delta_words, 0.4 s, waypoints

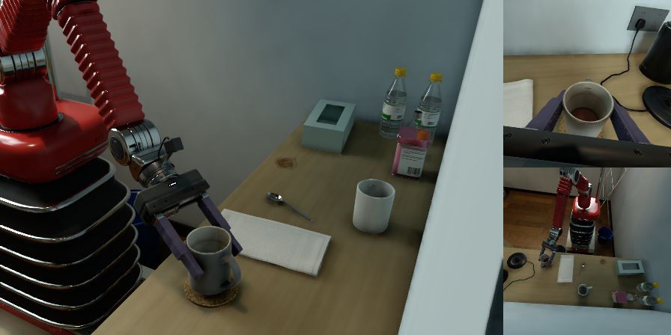R -50 523 611, 60 51 -61, -71 0 -70, 78. Camera 602, 1 49 87, 100 -2 0

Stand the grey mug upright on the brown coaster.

R left 1 down 11 tipaway 0 open 22
